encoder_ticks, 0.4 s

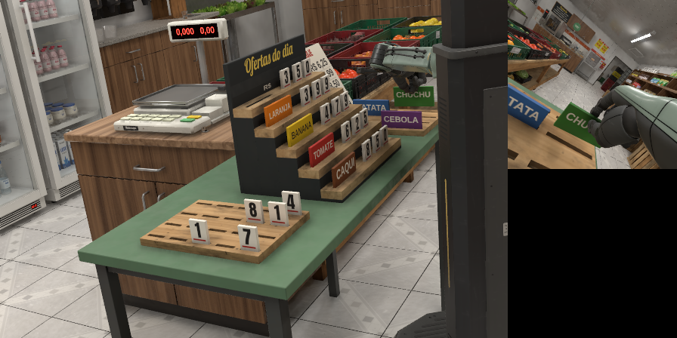R joints -22 -10 97 -60 -68 80, 528 -13 881, 29 -28 -91, 66 -64 41, 0, tips 25 70 139, 29 90 152, 7 41 110, -13 45 71. Torso joints 787. Base. Camera -1482 641 1391, 95 -6 -32, -10 -99 -13
1797,1940,3151,1370,1275,2962,0,25,70,139,29,90,152,7,41,110,-13,45,71,787,0,0,2048

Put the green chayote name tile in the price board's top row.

1740,1919,3241,1388,1207,2915,0,23,75,137,28,84,152,7,41,109,-13,46,72,787,0,0,2048
